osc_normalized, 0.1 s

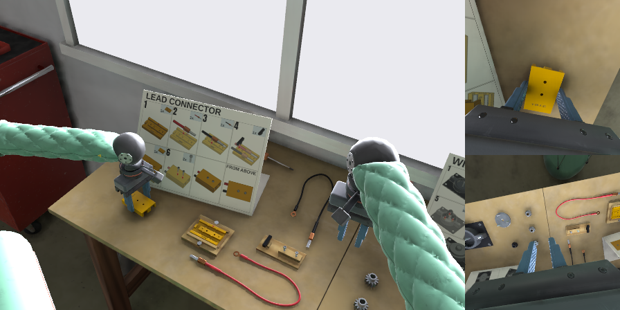R 429 -552 1144, -1 0 -100, 28 96 0, 26. L 644 33 891, 0 0 -100, -90 43 0, 55. Base. Camera -182 -423 1858, 74 15 -65, 21 -98 1

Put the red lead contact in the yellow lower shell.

[0.029, 0.137, -0.079, 0.000, 0.006, -0.165, 0.53, -0.004, 0.021, 0.080, 0.002, 0.003, 0.014, 0.17, 0.000, 0.000, 0.000]
